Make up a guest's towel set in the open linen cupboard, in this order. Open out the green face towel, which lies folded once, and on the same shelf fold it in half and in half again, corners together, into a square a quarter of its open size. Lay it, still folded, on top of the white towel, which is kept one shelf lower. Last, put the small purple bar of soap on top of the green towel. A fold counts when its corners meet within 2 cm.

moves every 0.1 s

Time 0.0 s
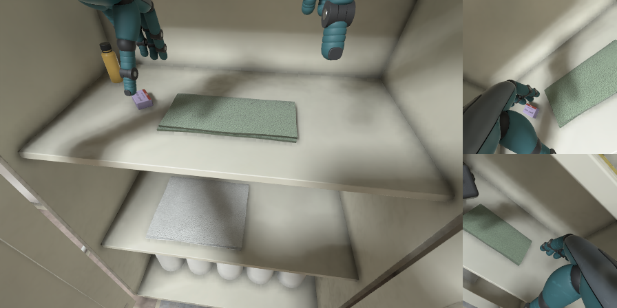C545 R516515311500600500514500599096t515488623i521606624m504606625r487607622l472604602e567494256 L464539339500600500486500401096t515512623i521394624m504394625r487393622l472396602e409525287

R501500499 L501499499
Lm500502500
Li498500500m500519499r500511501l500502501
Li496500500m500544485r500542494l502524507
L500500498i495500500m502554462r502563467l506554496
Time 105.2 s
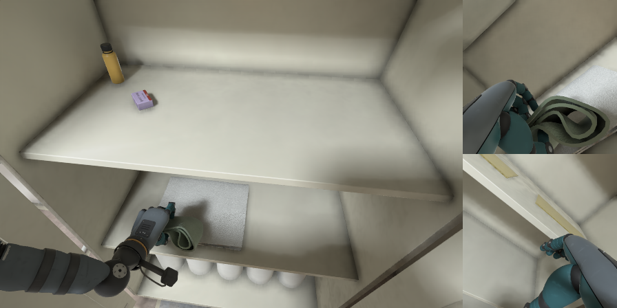C545 R512486289512594531519467592096t515488623i521606624m504606625r487607622l472604602e557485237 L454649333510588546479547414015t517475607i517432608m506457575r490460566l479461559e399570278

Li500505500
Lt500498499i500505500
Lt501497499i501505500
Lt501496500i501505500
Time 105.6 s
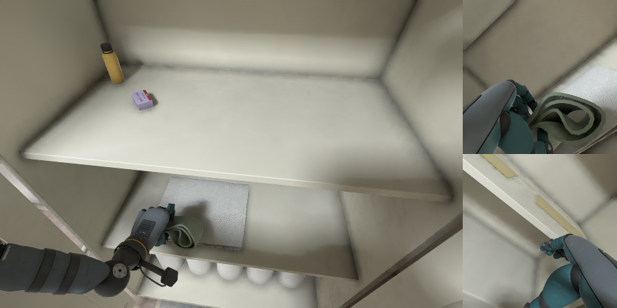C545 R512486289512594531519467592096t515488623i521606624m504606625r487607622l472604602e557485237 L454649333510588546479547414011t517473607i518438608m506457575r490460566l479461559e399570278

Lt501495500i501505500
Lt500500499i501506500
Lt500500499i501506499
Li500507498
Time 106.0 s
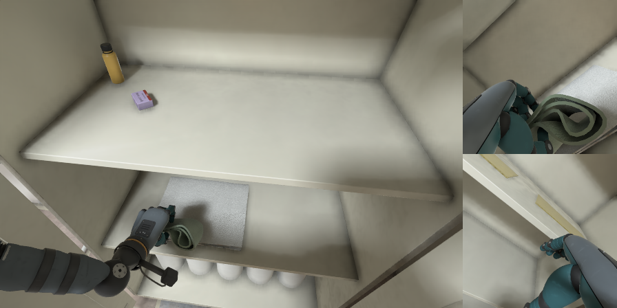C545 R512486289512594531519467592096t515488623i521606624m504606625r487607622l472604602e557485237 L454649333510588546479547414009t517473607i519442609m506457575r490460566l479461559e399570278

Li500507498
Lt500497499i500504498m500500499
Lt501492497i502507495m500500497r500500498l500499498
Lt501488496i502510493r500500497l501500497
Lt501489496i502512493m500500497r500500497l501499497
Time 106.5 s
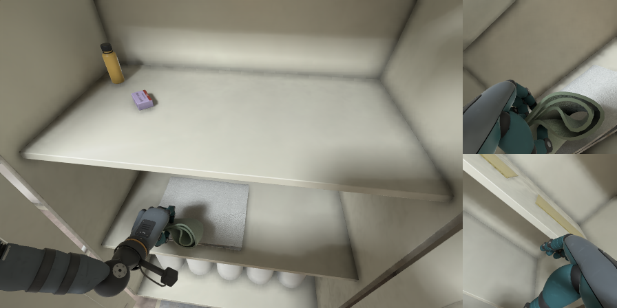C545 R512486289512594531519467592096t515488623i521606624m504606625r487607622l472604602e557485237 L454649333510588546479547414006t518470607i518443609m506455573r490459564l479461558e399570278

L504495503503499499500m500500497r500500497l501499498
L509489509507499498500m500500497r500500497l501500498
L514487517509500498500t501490495i503513492m500500497l500500498
L516487524510500498500i503514492m500500497r500500497l500500498
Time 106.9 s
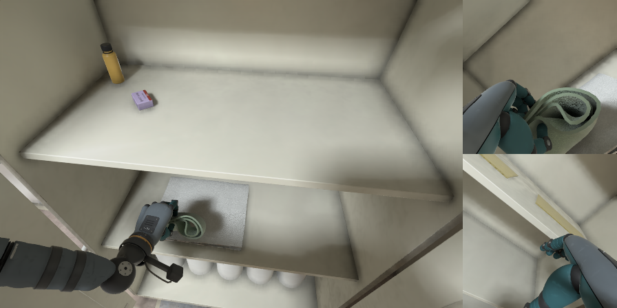C545 R512486289512594531519467592096t515488623i521606624m504606625r487607622l472604602e557485237 L458645338512584553481554418005t518469607i518443610m506454571r490459561l479460555e401572280

L517490531509499497500m500500497l500500498e518507516
L518495538507499498500m500500497r500499497l500499498e523507520
L518498542506500499500l500499498e525509519
L517500542506500499500m500500497r500499498e527511517
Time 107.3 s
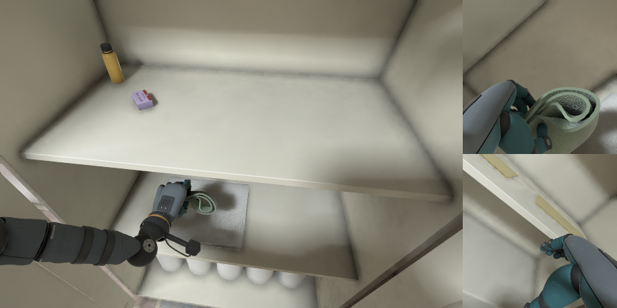C545 R512486289512594531519467592096t515488623i521606624m504606625r487607622l472604602e557485237 L466643355514578562483563424006t518468606i518443610m506453570r490458558l479459552e410575287

L513512530505500499500l500499499e528516512
L507528513m500500497r499499498l500499499e526523505
L501534493500499500500e518523497
L497532479498499500500m500500497e508518493
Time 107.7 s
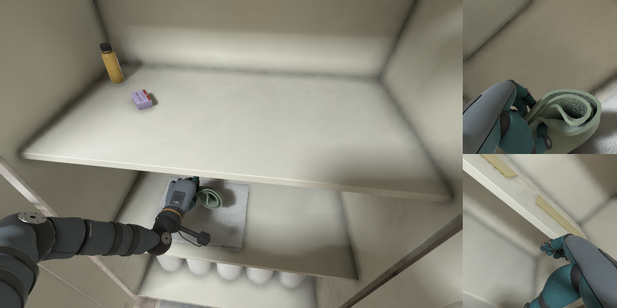C545 R512486289512594531519467592096t515488623i521606624m504606625r487607622l472604602e557485236 L469652362515575564483566427006t518468606i518442610m506452569r490457556l478458551e420583290

L495528475498500500500
L495523478498500501500
L497519483498500501500
L498514488498500500500
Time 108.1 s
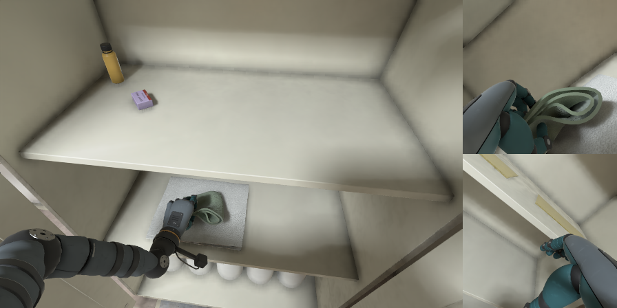C545 R512486289512594531519467592096t515488623i521606624m504606625r487607622l472604602e557485237 L467663353514577562483563424006t519468606i518443610m506451568r489457556l478458551e421589286

L498510491
L499508493499499501500
L500505495
L500501498500500500500
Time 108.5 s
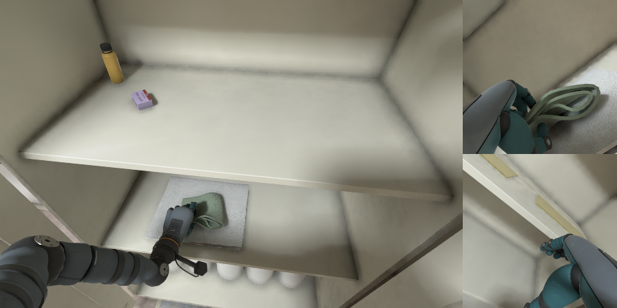C545 R512486289512594531519467592096t515488623i521606624m504606625r487607622l472604602e557485237 L466667350513579560483562423006t518468607i518442610m506451568r489457556l478458551e421591285

L500500499
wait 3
L500500499
hold
L500500499
hold
hold
Lt500491496i503514492m500501499
Lt499499499i501504495m500502500r500500502l501501502
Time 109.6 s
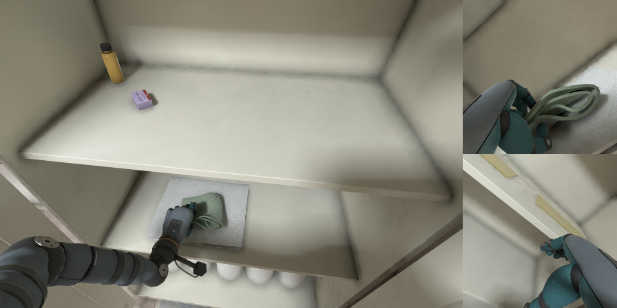C545 R512486289512594531519467592096t515488623i521606624m504606625r487607622l472604602e557485237 L466667350514579560483562423006t518468607i518442610m506451568r489457556l478458551e421591285

Lt498508500i499489497m500504503r500501504l501501503
Lt497513500i498481497m500502503r501502508l501502507
L500499499t497513500i498482498m500503505l501502506
Lt498511499m500502504r500501505l500501504
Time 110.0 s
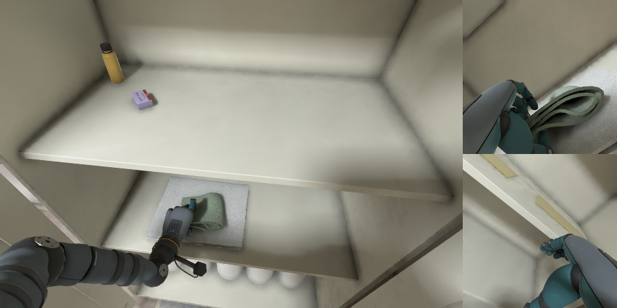C545 R512486289512594531519467592096t515488623i521606624m504606625r487607622l472604602e557485237 L466667350514579560483562423026t516481607i516425607m506455572r490459564l479461557e421591285

Lt500504499i500497500l500500502
Lt501500500i500501501l500500501
L500499499499500500500t500502502i500499503
L500498498498500501500i499498503
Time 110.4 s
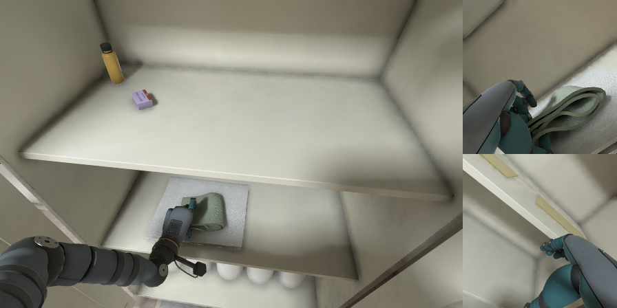C545 R512486289512594531519467592096t515488623i521606624m504606625r487607622l472604602e557485237 L466667350514579560483561423031t516485608i516422608m506457575r490460566l479461559e421590285

L500496498496500502500t499503504i499497504
L500495498495500501500t499503504i499497504
L501494498496501501500t500503505i500497505
L501495498496501501500t500504506i500496506
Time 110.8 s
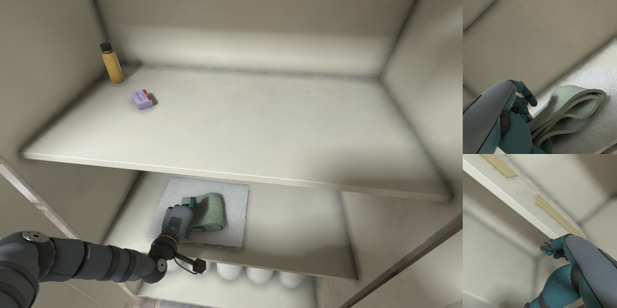C545 R512486289512594531519467592096t515488623i521606624m504606625r487607622l472604602e557485237 L466666349512583555481556419037t515489613i515417614m506457575r490460566l479461559e418587286

L500495499496500501500t500502504
L500495499496500501500t500503506i500497506
L501495499496500501500t500502503i500498504e498490505
L501496499495500501500t500504506i500497506
